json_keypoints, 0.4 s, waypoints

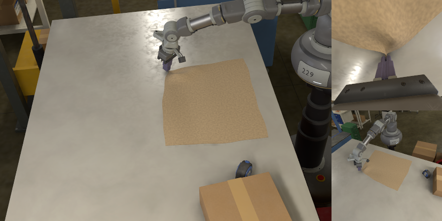R 519 -535 20, 0 -24 -97, 100 -1 0, 2. Camera 1635 591 1279, -50 -52 -69, -66 74 -8
{"arm": {"points": [519.7, -506.0, 136.5, 508.0, -535.0, 20.1, 530.4, -535.2, 20.1]}}

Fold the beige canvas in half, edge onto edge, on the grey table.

{"arm": {"points": [519.0, -502.7, 146.0, 510.8, -534.0, 30.1, 530.8, -533.3, 30.2]}}
